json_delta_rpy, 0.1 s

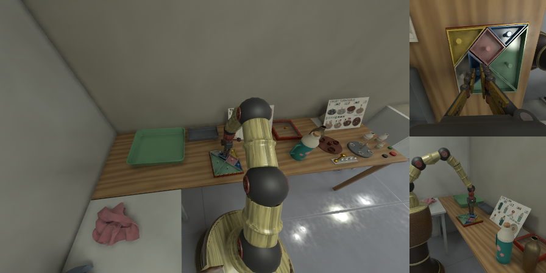R 616 -133 869, 0 0 -100, -99 11 0, 12. Base. Camera 56 171 1779, 64 -15 -75, -23 -97 0

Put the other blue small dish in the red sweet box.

{"arm": {"position": {"x": 0.3, "y": 0.0, "z": -4.3}, "grip": 0.00}}
